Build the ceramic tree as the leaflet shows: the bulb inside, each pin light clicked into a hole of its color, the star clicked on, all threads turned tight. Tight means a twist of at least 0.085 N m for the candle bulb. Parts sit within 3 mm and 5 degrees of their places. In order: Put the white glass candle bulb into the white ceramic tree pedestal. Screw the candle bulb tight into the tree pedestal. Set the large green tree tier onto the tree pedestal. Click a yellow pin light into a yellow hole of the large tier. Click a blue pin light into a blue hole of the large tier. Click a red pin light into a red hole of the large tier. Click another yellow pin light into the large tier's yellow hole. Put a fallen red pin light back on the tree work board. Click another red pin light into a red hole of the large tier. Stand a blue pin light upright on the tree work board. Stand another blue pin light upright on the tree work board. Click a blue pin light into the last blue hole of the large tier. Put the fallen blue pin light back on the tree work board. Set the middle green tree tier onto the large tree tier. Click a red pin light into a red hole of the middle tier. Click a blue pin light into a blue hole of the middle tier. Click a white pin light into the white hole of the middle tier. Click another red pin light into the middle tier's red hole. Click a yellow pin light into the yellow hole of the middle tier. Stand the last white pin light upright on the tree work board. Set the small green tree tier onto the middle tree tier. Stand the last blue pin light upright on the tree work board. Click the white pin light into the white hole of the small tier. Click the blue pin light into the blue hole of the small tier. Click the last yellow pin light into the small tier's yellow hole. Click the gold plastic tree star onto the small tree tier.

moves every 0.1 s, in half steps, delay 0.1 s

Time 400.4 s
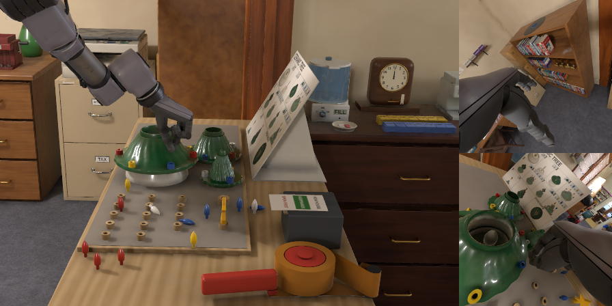C520 R468615576500600500587500550000t513543624i521550625m505544571r489540563l473538557e413521506 L309493745500600500450500413096t515512623i526395624m505394625r484394622l460398603e236422672

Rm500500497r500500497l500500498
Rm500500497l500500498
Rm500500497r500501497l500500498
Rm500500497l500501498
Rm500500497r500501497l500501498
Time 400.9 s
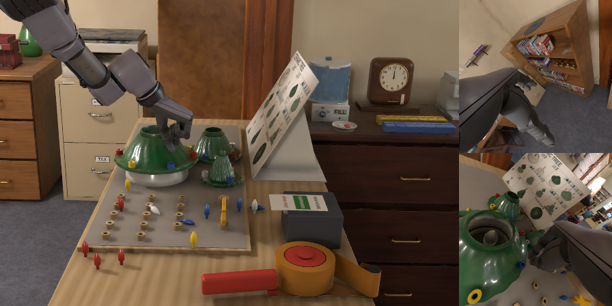C520 R468615576500600500587500550000t513543624i521549625m505544567r489540559l473538554e413521506 L309493745500600500450500413096t515512623i526395624m505394625r484394622l460398603e236422672

R503498499
R509488492t503506497i500494497m500500501r500500501l500499500
R518478485t503494500i501507500m500500506r500499506l500499504
R524472479t502485501i501516501m500498508l500499505
R522472480t501485501i501516501m500499507r500499506l500499505
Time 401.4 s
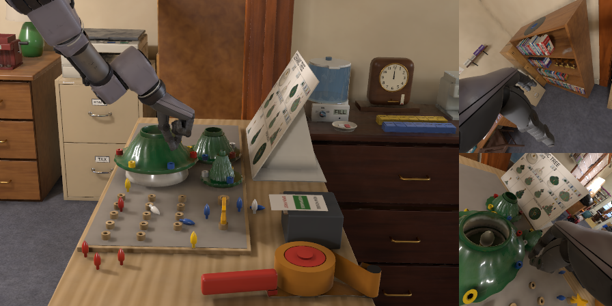C520 R470613574500600500587500550000t514541624i521550625m505543566r489541559l473538554e417517504 L309493745500600500450500413096t515512623i526395624m505394625r484394622l460398603e236422672

R513482486m500501505r500500504l500500503
Rr500500503
Rt500499500i500501500m500501501l500501501
hold
hold
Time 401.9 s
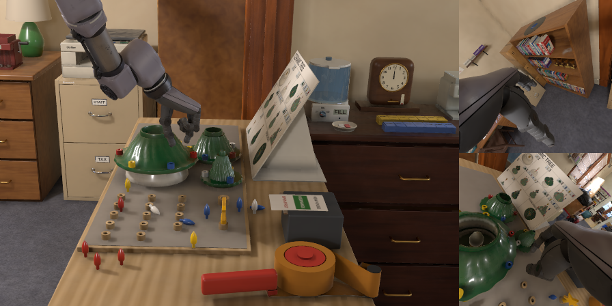C520 R473609572500600500587500550013t515527625i522566626m505544574r489540566l473538559e426507504 L309493745500600500450500413096t515512623i526395624m505394625r484394622l460398603e236422672

hold
R519486494500506500500
R540478482500514500500
R565486465500528500500
R573508447500540500500
R583526424500552500500
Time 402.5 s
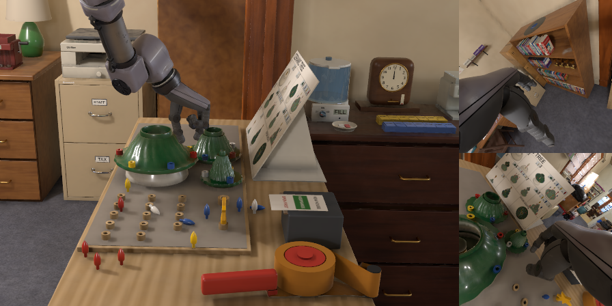C520 R482607566500600500593500537013t515527625i522566626m505544574r489540566l473538559e435500507 L309493745500600500450500413096t515512623i526395624m505394625r484394622l460398603e236422672

R584534408500556500500
R573542392500560500500
R555542381498560499500
R521542376498562499500
R492542373498562499500
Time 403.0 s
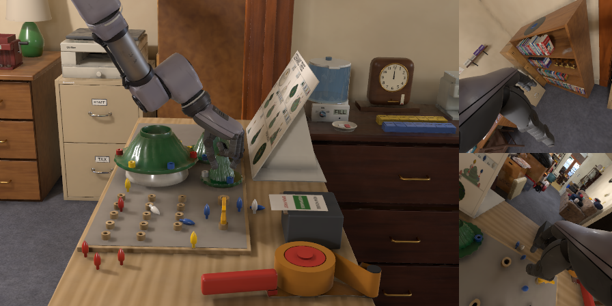C520 R500616540499600501599501487013t515527625i522566626m505544574r489540566l473538559e429511508 L309493745500600500450500413096t515512623i526395624m505394625r484394622l460398603e236422672

R464542376498560499500
R449540382498558499500
R443534400498552499500
R443526419498544499500
R450522441498532499500
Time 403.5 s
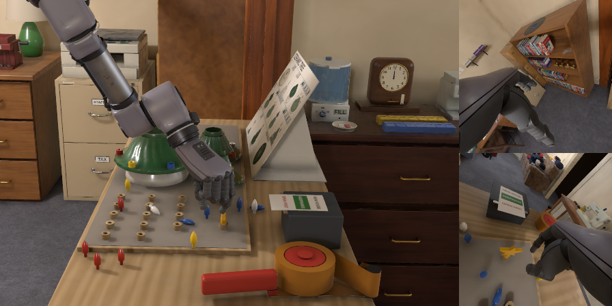C520 R491625513500600501582500443013t515527625i522566626m505544574r489540566l473538559e421516506 L309494745500600500450500413096t515512623i526395624m505394625r484394622l460398603e236422672

R462520462498522499500
R479514482
R491506495499504502500
R500500500
hold
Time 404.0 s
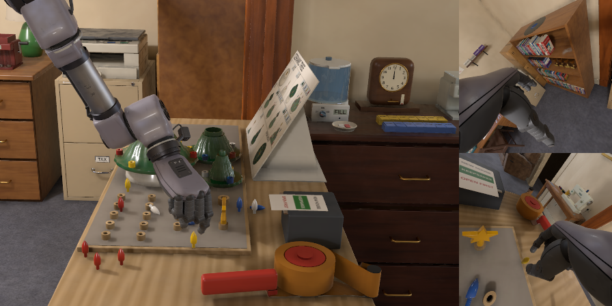C520 R483629504500600500571500430013t515527625i522566626m505544574r489540566l473538559e415518505 L309493745500600500450500413096t515512623i526395624m505394625r484394622l460398603e236422672

hold
hold
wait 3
R504514499
R506528500
R504532501
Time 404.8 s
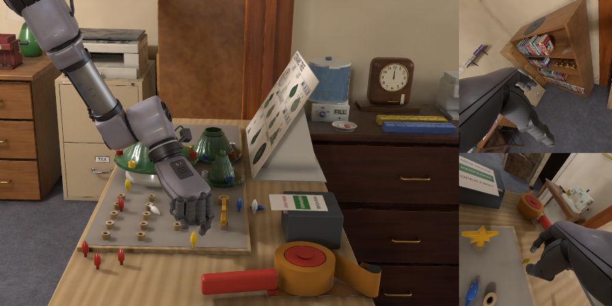C520 R484632504500600500571500430013t515527625i522566626m505544574r489540566l473538559e415522507 L309494745500600500450500413096t515512623i526395624m505394625r484394622l460398603e236422672

R500526500
R500514500
hold
hold
hold
Rt501503500i500498500
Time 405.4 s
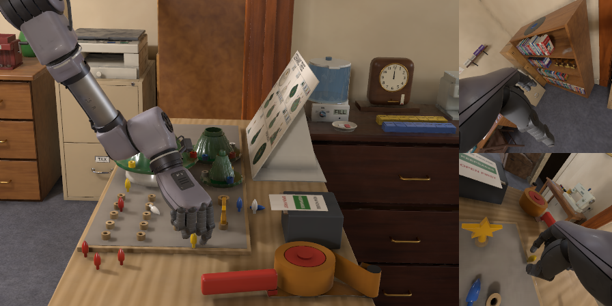C520 R484636504500600500571500430013t515527625i522566626m505544574r489540566l473538559e413526510 L309493745500600500450500413096t515512623i526395624m505394625r484394622l460398603e236422672

Rt500506500i499494500
hold
Rt500505500i500494500
Rt500505500i499494500
Rt500505500i499494500
Rt500503500
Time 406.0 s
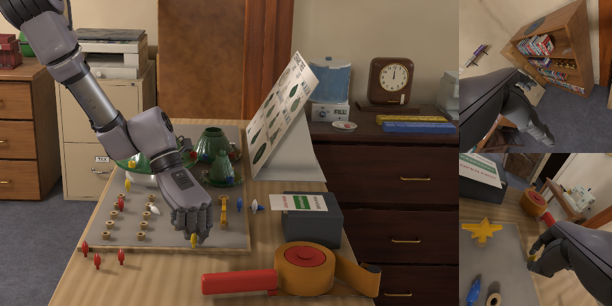C520 R484636504500600500571500430002t515534625i521558626m505544574r489540566l473538559e413526510 L309493745500600500450500413096t515512623i526395624m505394625r484394622l460398603e236422672

Rt501505498i500494497
Rt502511496i499489495m500500497r500500497l500500497
Rt502516494i499486493
R500498500t502515495m500500497r500500497
R501488498i499486494m500500497r500500497l500500498
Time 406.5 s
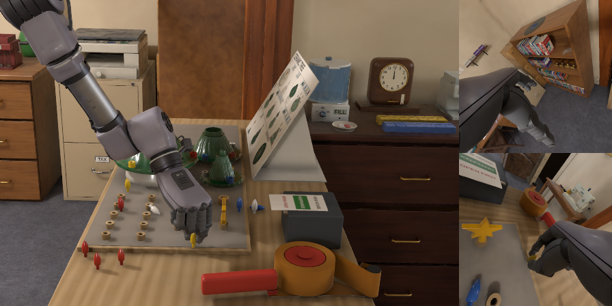C520 R484636504500600500571500430000t514535624i521556625m505544572r489540564l473538557e413526510 L309493745500600500450500413096t515512623i526395624m505394625r484394622l460398603e236422672

R503476499m500500497r500500497l500500498
R501464498t505514496i499486495m500500497l500500498
R500462500t505514495m500500497r500501497l500500498
R498476499
R500490500m500500497r500501497l500501498
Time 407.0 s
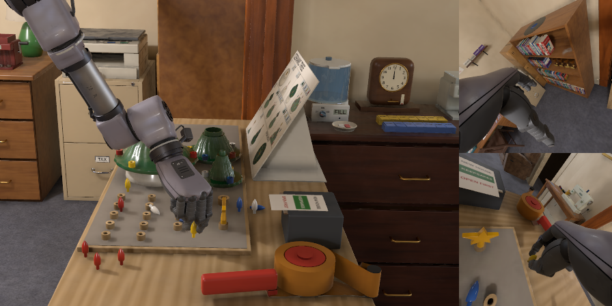C520 R484629504500600500571500430000t513536624i521556626m505544568r489540560l473538554e416518505 L309494745500600500450500413096t515512623i526395624m505394625r484394622l460398603e236422672

hold
Rm500500497r500501498l500501498
R499500504
R489492520500498500500
R478486541500496500500i499485494m500501499r500501499l500501499
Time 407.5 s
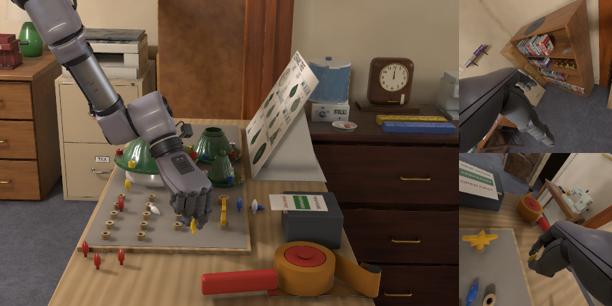C520 R484628504500600500571500430000t514536624i521557626m505544563r488542556l473539552e417516504 L309493745500600500450500413096t515512623i526395624m505394625r484394622l460398603e236422672

R464484564500494500500
R452484581502494501500
R445482595502492501500
R439478606500490500500
R436480615501488498500
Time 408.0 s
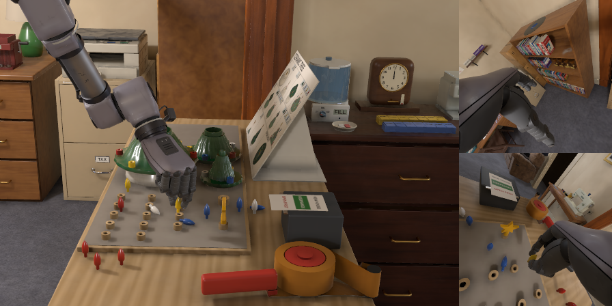C520 R474623521500600500574500433000t514536624i521556626m505545563r488543555l472540551e414514502 L309494745500600500450500413096t515512623i526395624m505394625r484394622l460398603e236422672

R433482617503490499500
R436482614502490501500
R438482614502490501500
R440482615502488501500
R441484611502490501500t506514496
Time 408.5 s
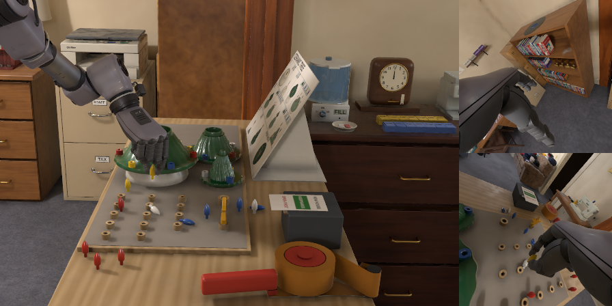C520 R458618550501600501580500440000t514536624i521556626m505545563r488543555l472540551e397528506 L309494745500600500450500413096t515512623i526395624m505394625r484394622l460398603e236422672

R447486600502490501500
R455492584500492500500
R467502561500494500500
R475510544
R487510521
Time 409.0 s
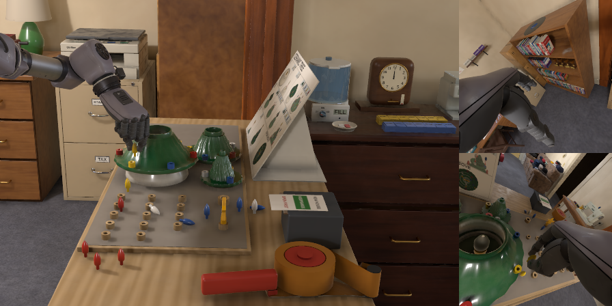C520 R444615575501600501585500447000t516535624i521556626m505545563r488543555l472540551e374546525 L309493745500600500450500413096t515512623i526395624m505394625r484394622l460398603e236422672

hold
Rt503515495
hold
hold
hold
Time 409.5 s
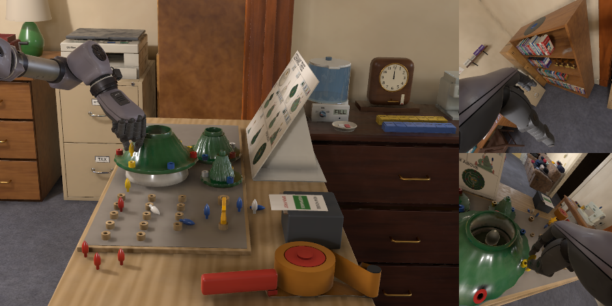C520 R443616577501600502585500447000t515535624i521556626m505545563r488543555l472540551e373546527 L309493745500600500450500413096t515512623i526395624m505394625r484394622l460398603e236422672

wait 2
R500508500
R500518500
R499520497
R501518498
R501514496
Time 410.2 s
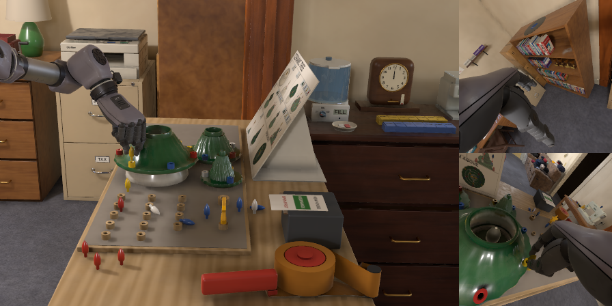C520 R443619577501600502585500447000t515535624i521556626m505545563r488543555l472540551e373547527 L309493745500600500450500413096t515512623i526395624m505394625r484394622l460398603e236422672

R503510499
R501506498
R500504500
hold
hold
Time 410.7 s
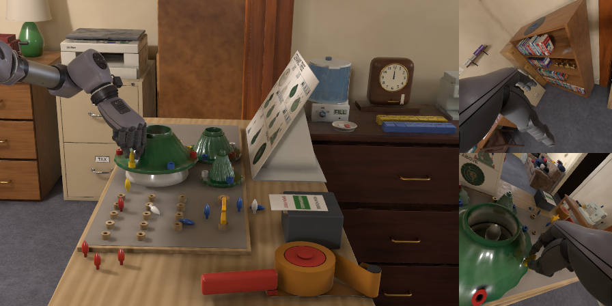C520 R443621576501600502585500447000t515535624i521556626m505545563r488543555l472540551e373547528 L309493745500600500450500413096t515512623i526395624m505394625r484394622l460398603e236422672

R499504497
R499506497
R499508497
R498508499
R498508499
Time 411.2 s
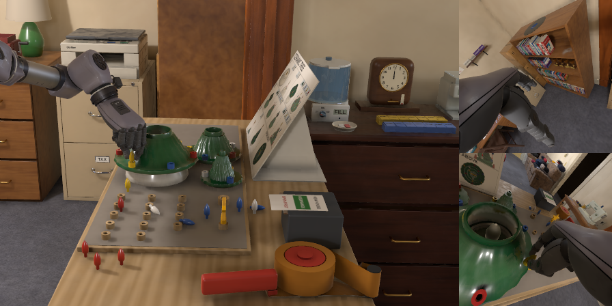C520 R443622576501600502585500447000t515535624i521556626m505545563r488543555l472540551e373547528 L309493745500600500450500413096t515512623i526395624m505394625r484394622l460398603e236422672

R498510499
Rt502514495
R499508497
R498508499
R498508499
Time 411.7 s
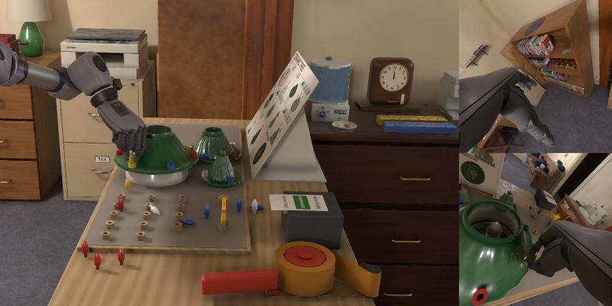C520 R443623576501600502585500447000t514535624i521556626m505545563r488543555l472540551e373547528 L309494745500600500450500413096t515512623i526395624m505394625r484394622l460398603e236422672

R498510499
hold
hold
R497504497
R497500497
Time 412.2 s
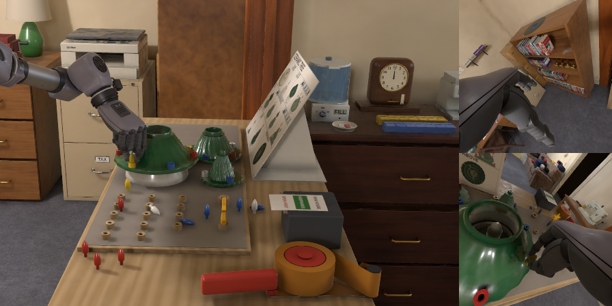C520 R443623577501600502585500447000t514535624i521556625m505545563r488543555l472540551e373547528 L309494745500600500450500413096t515512623i526395624m505394625r484394622l460398603e236422672

R499500496
R501498496
R504498495
R504500495
hold
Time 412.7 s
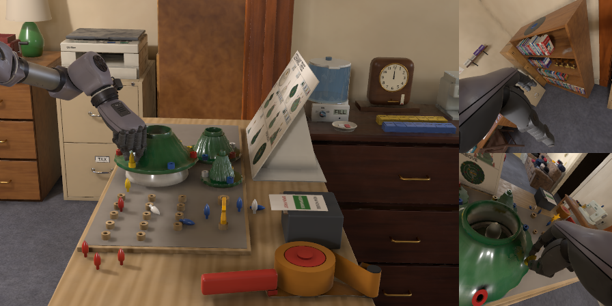C520 R444622576501600502585500447000t514535624i521556625m505545563r488543555l472540551e374547527 L309493745500600500450500413096t515512623i526395624m505394625r484394622l460398603e236422672

R501500498
Rt505515495i499487494
hold
Rt503511497i499490496
Rt501504499i500496499
Rt499500500i500500501
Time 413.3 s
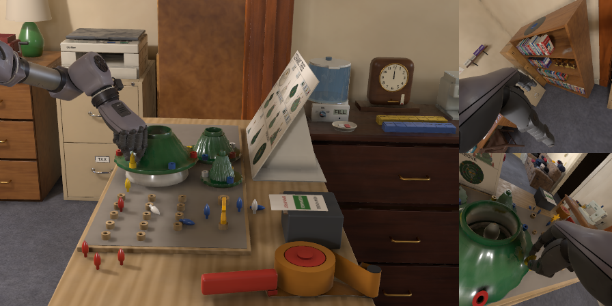C520 R444622576501600502585500447002t514534624i521557626m505545563r488543555l472540551e374547527 L309493745500600500450500413096t515512623i526395624m505394625r484394622l460398603e236421672

Rt500499500i500501500
Rt500499500
Rt500499500i500501499
Rt500497500i500503500
Rt501493500i501508500m500499503r500499503l500499502
Ri501508500m500499507r500499505l500498505
Rt501496500m500499509r500499505l501498506
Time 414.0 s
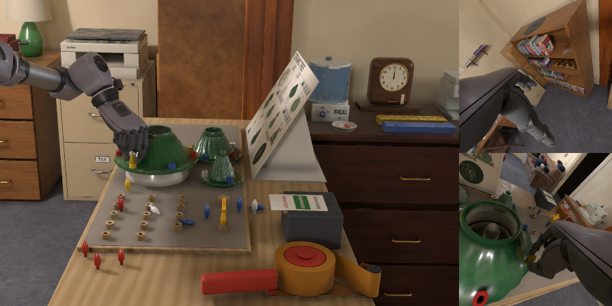C520 R444622575501600502585500447007t514530625i522561626m505544563r488542556l472540551e374547527 L309493745500600500450500413096t515512623i526395624m505394625r484394622l460398603e236422672

Ri500502500r500499506l500499505
Rm500500505r500499505l500500504
R500496500r500499505
R500474500
R505452497
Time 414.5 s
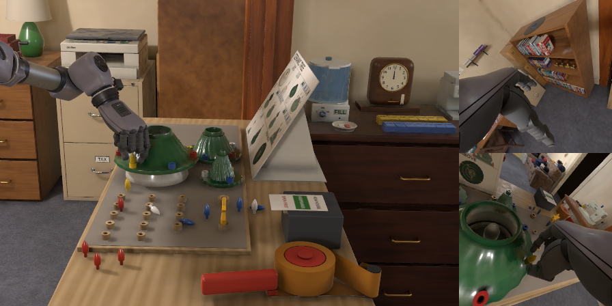C520 R444622576501600502585500447014t515526624i522566626m505543574r489540565l473538559e374546527 L309493745500600500450500413096t515512623i526395624m505394625r484394622l460398603e236422672

R524436491500498500500
R547430480
R578442463
R604458449497498501500
R617476442
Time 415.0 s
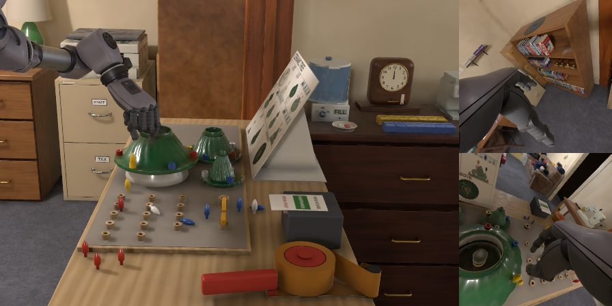C520 R453608572501600502585500448014t515526624i522566626m505543574r489540566l473538559e389539516 L309493745500600500450500413096t515512623i526395624m505394625r484394622l460398603e236422672

R617490442
R615496442
R617496442
R616504444498498499500
R615518446
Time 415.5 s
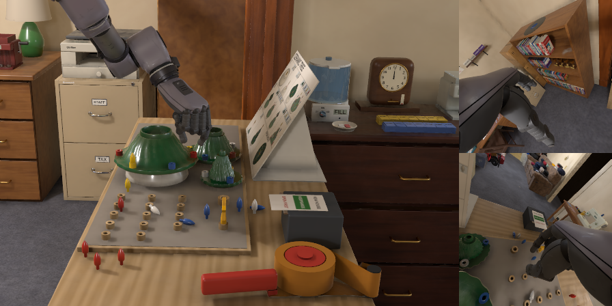C520 R483604556500600501586500449014t515526624i522566626m505543574r489540566l473538559e430510508 L309494745500600500450500413096t515512623i526395624m505394625r484394622l460398603e236421672

R599542451
R581566460500498500500
R544584477
R515588492
R500578500
